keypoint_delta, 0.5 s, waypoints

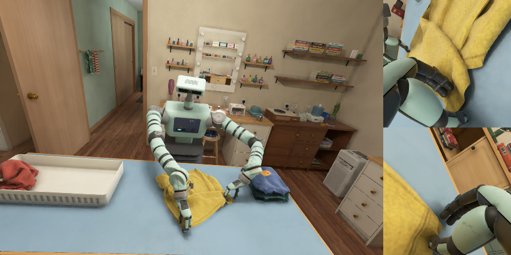R 42 699 514, -9 99 -14, 45 -9 -89, 29, tips 12 19 104, 18 60 105, 3 61 105. L 294 700 694, 3 99 -14, 96 1 29, 34, tips 13 -16 104, 17 -62 105, 3 -62 105. Base. Camera 1514, 5 41 91, 99 -11 0

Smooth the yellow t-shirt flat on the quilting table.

R502507498498499502494502510t502499500i500498500m500498500 L500503499497500500506501503t500498500i500503500m500502500 B501500500
